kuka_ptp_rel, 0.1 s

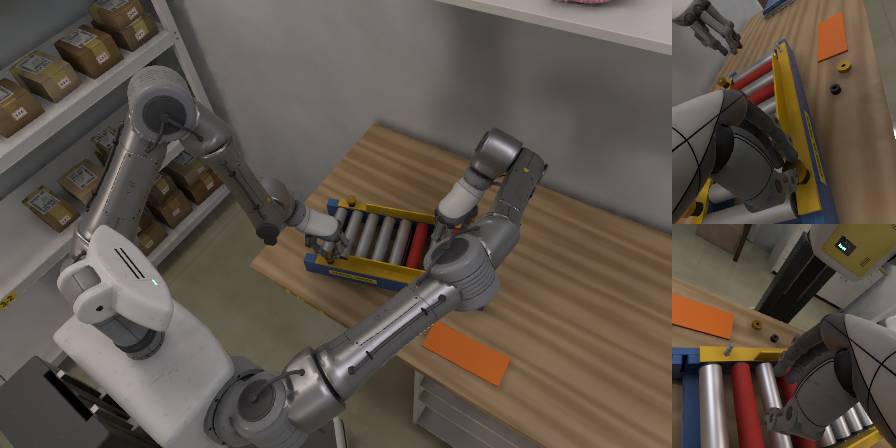R joints 94 44 -111 41 -38 110 29, 666 -266 155, 0 0 -100, -94 34 0, 36, tips 14 24 134, 25 77 135, 7 76 135, -11 43 71. L joints 142 21 -140 131 160 23 -11, 486 -12 104, 0 -1 -100, -53 85 0, 10, tips 17 -38 131, 26 -62 134, 6 -65 134, -11 -45 63. Torso joints 629. Base. Camera 59 -505 1103, 41 43 -80, 59 -80 -12

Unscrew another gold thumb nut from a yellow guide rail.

R: PTP_REL {A1 -0.01, A2 -0.08, A3 -0.01, A4 -0.11, A5 0.01, A6 0.05, A7 -0.01}
R: GRIP(36.0)
L: PTP_REL {A1 0.24, A2 0.26, A3 -0.03, A4 0.08, A5 -0.26, A6 -0.26, A7 0.24}
L: GRIP(41.2)
L: SET_thumb({thumb_x -0.4, thumb_y 4.5, thumb_z 0.2})
L: SET_index({index_x -0.2, index_y -3.8, index_z 0.3})
L: SET_middle({middle_x 0.3, middle_y -3.2, middle_z 0.3})
L: SET_ring({ring_x 0.0, ring_y 1.2, ring_z 2.6})
